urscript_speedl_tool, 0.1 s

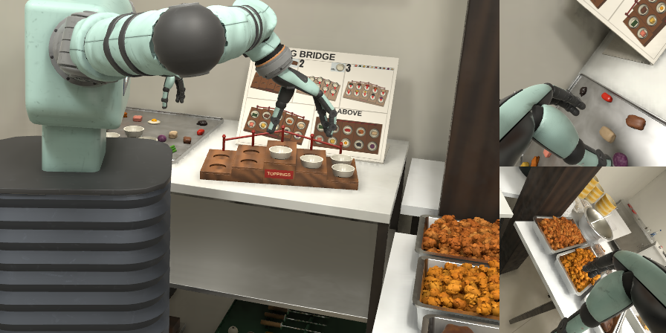R 103 357 1219, 0 100 0, 100 0 8, 81, tips 13 -10 103, 18 89 104, 3 89 105. L -192 520 1989, 1 100 -1, -45 0 -89, 68, tips 12 1 105, 18 -79 106, 3 -80 106. Base. Camera 641, 1 33 94, 100 -4 0

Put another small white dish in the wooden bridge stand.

speedl(in_tool([0.000, -0.003, -0.001, 0.00, 0.00, 0.00]), a=5) # right
rq_move(0) # right
set_thumb([0.000, 0.000, 0.000]) # right
set_index([0.000, 0.000, 0.000]) # right
set_middle([0.000, 0.000, 0.000]) # right
speedl(in_tool([-0.179, 0.024, 0.039, 0.08, 0.03, -0.14]), a=5) # left
rq_move(39) # left
set_thumb([0.000, 0.000, 0.000]) # left
set_index([0.000, 0.000, 0.000]) # left
set_middle([0.000, 0.000, 0.000]) # left
set_base([0.000, 0.000, 0.00])
